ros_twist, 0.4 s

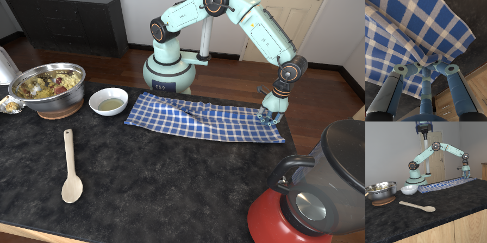R 347 523 18, 1 1 -100, -14 99 1, 0, tips 0 -8 147, 7 4 145, -3 3 145. Camera 944 243 570, -69 -9 -72, -17 99 3

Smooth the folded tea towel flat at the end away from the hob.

twist: {linear: {x: 0.040, y: 0.003, z: 0.127}, angular: {x: -0.03, y: -0.12, z: -0.31}}
gripper: {position: 0.029}
thumb: {thumb_x: 0.000, thumb_y: 0.000, thumb_z: 0.000}
index: {index_x: 0.000, index_y: 0.000, index_z: 0.000}
middle: {middle_x: 0.000, middle_y: 0.000, middle_z: 0.000}
